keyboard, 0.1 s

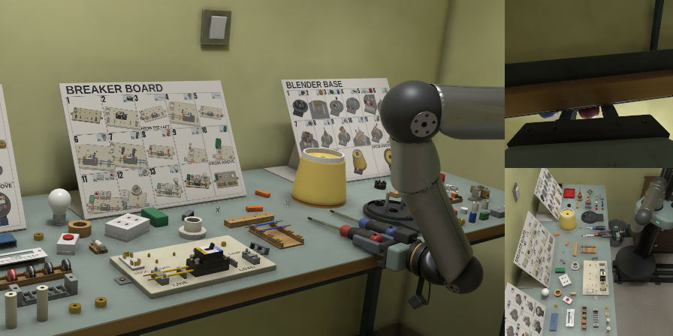R 280 487 1271, -67 5 74, -74 0 -67, 37. Camera 500, 2 27 96, 100 -9 0

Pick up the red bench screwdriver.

> a1 w2
